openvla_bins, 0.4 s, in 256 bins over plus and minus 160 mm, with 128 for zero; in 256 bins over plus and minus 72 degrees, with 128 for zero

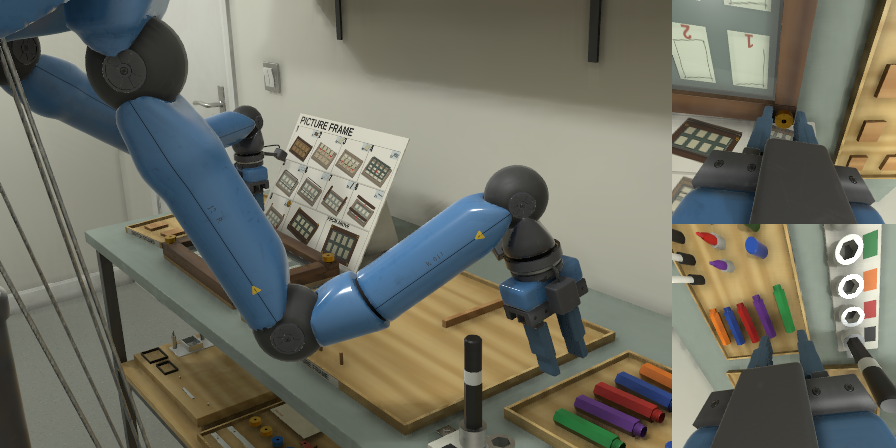R 289 167 1023, 33 90 29, -83 42 -35, 38. L -192 -19 1883, 5 95 31, -48 -25 84, 32. Base. Camera 1470, -5 -95 -31

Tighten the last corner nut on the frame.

128 128 128 128 128 128 102 128 128 128 128 128 128 1 128 128 128
